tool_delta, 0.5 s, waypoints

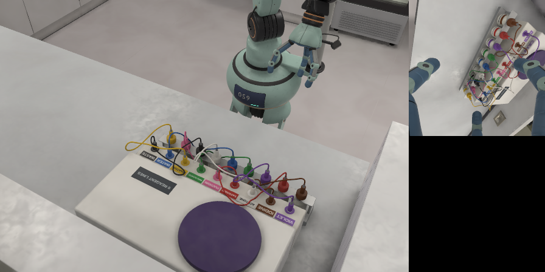R 270 690 964, -24 90 -35, -52 -43 -74, 120, tips 0 -68 147, 59 34 147, -59 34 146. Base. Camera 1027, 1 70 71, 100 -1 0

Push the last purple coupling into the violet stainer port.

done
